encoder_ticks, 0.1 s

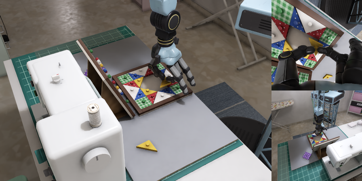R joints -34 58 -3 131 -44 -7 -102, 398 216 80, -8 0 -100, -100 4 8, 6, tips 0 -17 158, 30 108 169, 0 12 160, -30 108 169. Torso joints 672. Camera 7 1019 863, 41 -60 -69, -84 -55 -2
1667,2704,2019,3538,1545,1971,887,6,0,-17,158,30,108,169,0,12,160,-30,108,169,672

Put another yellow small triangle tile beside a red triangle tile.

1675,2720,2015,3519,1536,1969,882,0,0,-16,157,30,107,170,0,9,159,-30,108,169,672
